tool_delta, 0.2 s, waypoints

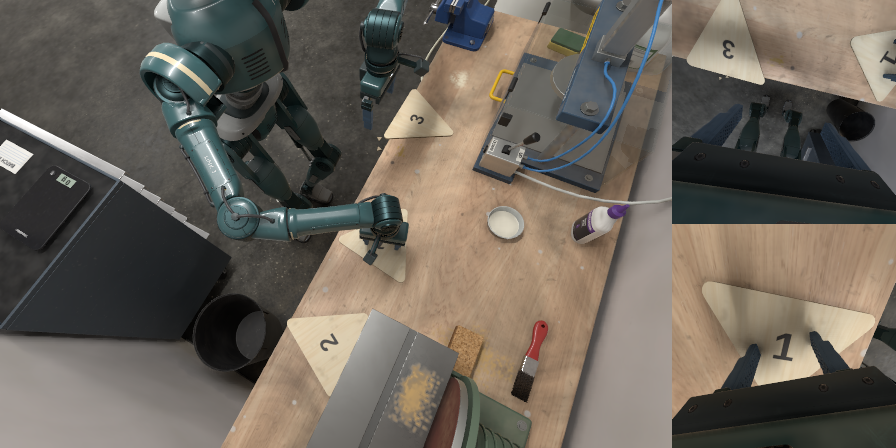R 52 854 268, 0 100 0, -98 0 21, 70. L 50 663 560, 0 100 0, -47 0 -88, 110. Camera 1752, -8 93 36, 100 8 0

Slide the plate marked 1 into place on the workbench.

R512504503500500505501 L500500500
